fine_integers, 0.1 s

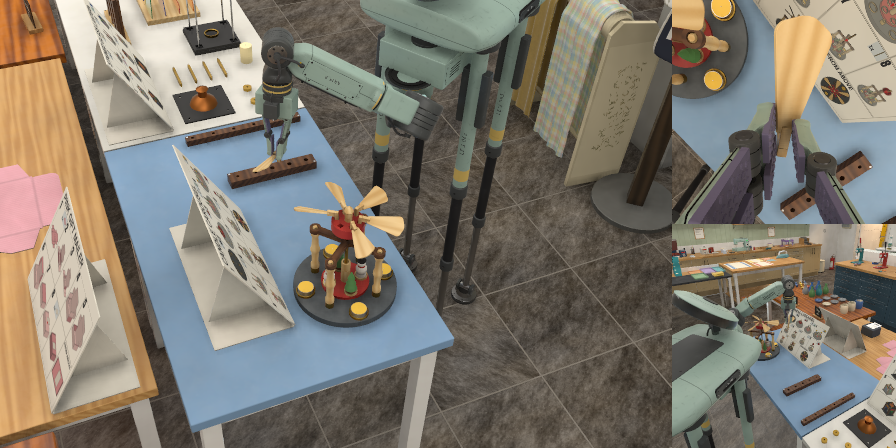R 708 -64 307, 12 4 -99, 35 -94 0, 12. Base. Camera 1786 846 1430, -59 -41 -70, -58 81 2
70828,-6352,30739,-30671,-5463,-1997,1167,0,0,0

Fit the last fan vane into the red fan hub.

72544,-2125,31239,-30825,-4245,-2291,806,7,11,0
